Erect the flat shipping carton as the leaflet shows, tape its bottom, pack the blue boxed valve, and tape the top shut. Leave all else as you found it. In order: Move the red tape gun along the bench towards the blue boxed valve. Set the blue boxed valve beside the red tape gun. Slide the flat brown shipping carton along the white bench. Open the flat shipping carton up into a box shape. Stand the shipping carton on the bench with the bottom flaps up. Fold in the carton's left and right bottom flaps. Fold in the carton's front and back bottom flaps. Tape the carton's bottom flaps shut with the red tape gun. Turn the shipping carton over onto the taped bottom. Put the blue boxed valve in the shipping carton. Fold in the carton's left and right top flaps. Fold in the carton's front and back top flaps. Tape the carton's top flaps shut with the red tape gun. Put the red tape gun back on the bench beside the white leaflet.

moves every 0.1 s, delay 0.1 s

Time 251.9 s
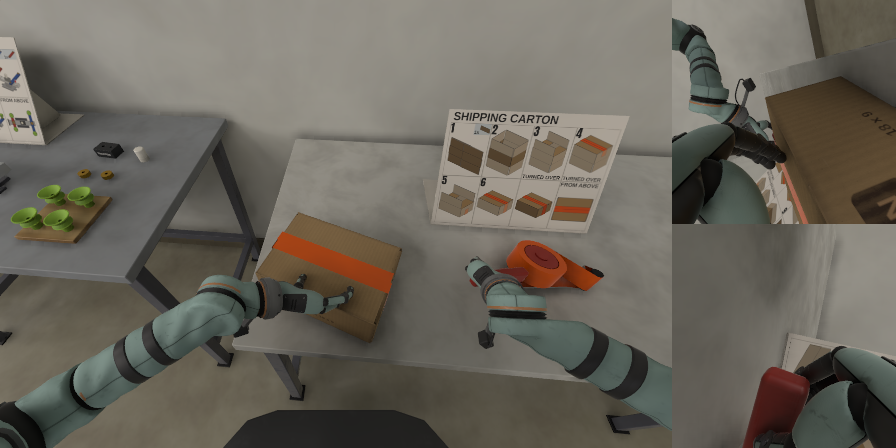C551 R581639326564569533453501588017t513522604i518552605m503551604e618596243 L493627315536556574408507539081t511508603i517416605m503410605e397611253 E500545

R496516499t507532485 Lt504499500
R497510499t503516495i499490497m500496499 Lt504498500
R498503499t499499500i500499500m501500500 Lt506499500
R499499499500500501500t499498500i499500500m501501500 Lt505498500
R499498500t499498500i500501500m500501500
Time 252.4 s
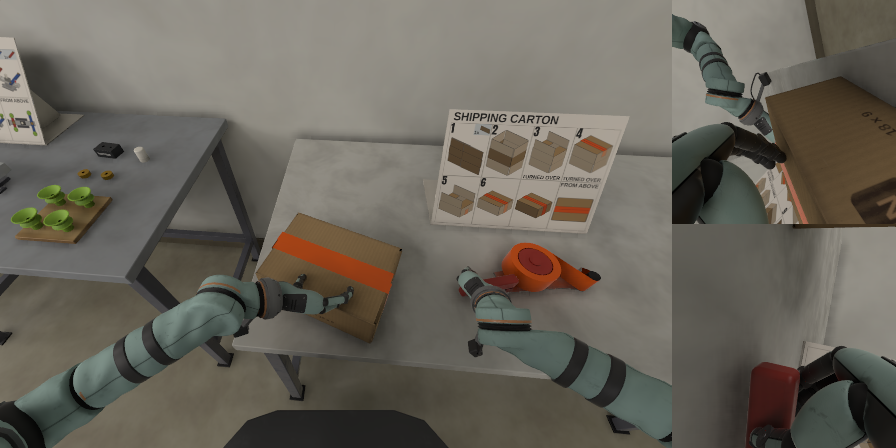C551 R580647325563570534453500588018t516523604i518554606m503552605e617599242 L493627315536556574408507539081t511508602i517416605m503410605e397611253 E500545

Rt499498500i500502500m500502500 Lt503498501
Rt499497500i500503500m500503500 Lt506499501
Rt498492500i500508499m500510500
Rt498489500i500513499m500515501
Rt498490500
Rt498494500m500508500 Lt505499500
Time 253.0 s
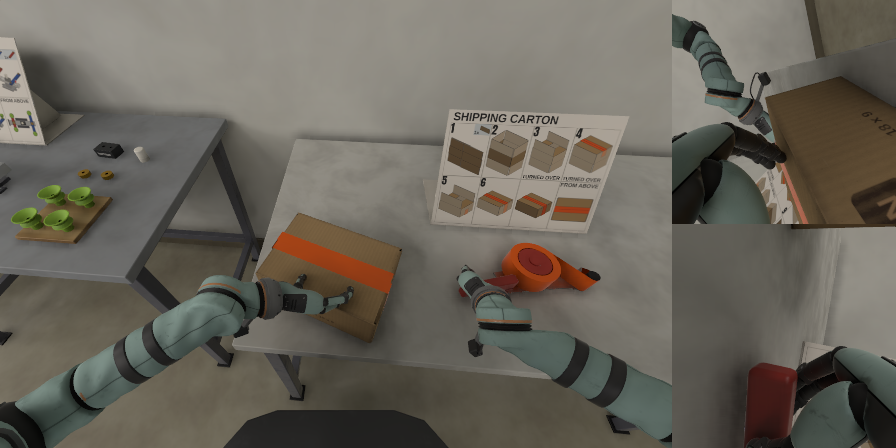C551 R580647325562570534453500588035t515514605i518562606m504562605e617599242 L493627315536556574408507539081t511508603i517416605m503410605e397611253 E500545

Rt499498500i500503500
Lt506499500
Rm500501500 Lt502498500
Lt506499500
Lt505499500
Lt506499501
hold
Lt505498501
Lt502498500
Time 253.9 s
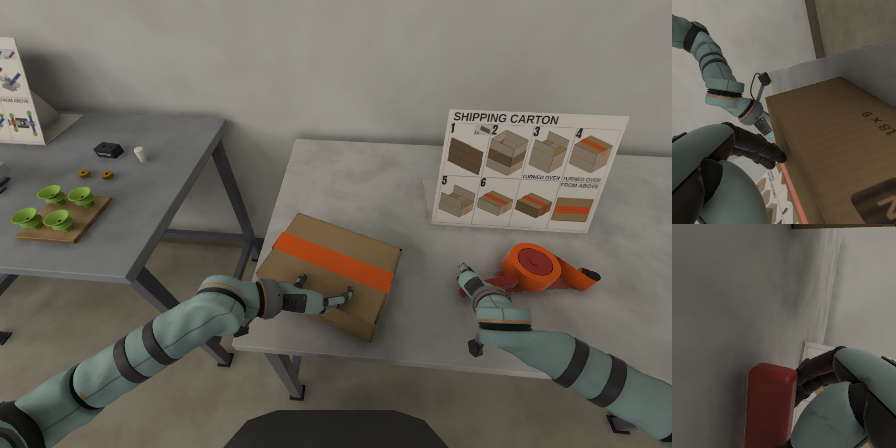C551 R580647325562570534453500588049t513509605i518570605m504570605e617599242 L493627315536556574408507539081t511508603i517416605m503410605e397611253 E500545

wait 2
R500499501 Lt506499500
hold
R500499500 Lt505499501
hold
Lt506499501
hold
